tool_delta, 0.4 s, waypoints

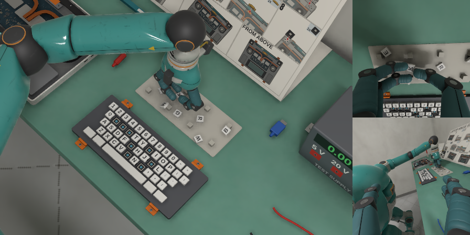R 227 879 166, -73 10 68, 67 31 67, 126, tips 0 -75 146, 12 74 147, -12 74 147. L 59 1068 628, 0 100 0, 67 0 -74, 5, tips 0 12 129, 12 -14 132, -12 -6 128. Base. Camera 1083, 4 88 48, 100 -5 0

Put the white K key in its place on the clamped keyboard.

L500500492500500498495t500496498i500508496 B500500500
